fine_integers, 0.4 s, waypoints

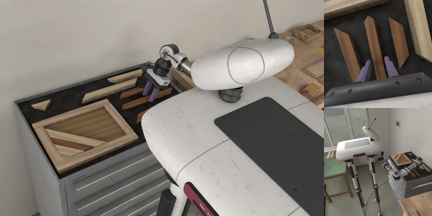R 701 -177 26, 1 35 -94, 100 0 1, 37. Base. Camera -195 521 978, 56 -49 -67, -57 -81 12
70064,-17735,2630,-20230,-20344,-3767,3729,0,0,0

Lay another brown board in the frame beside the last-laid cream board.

70062,-17736,2540,-20238,-20346,-3774,29,30,-45,-1
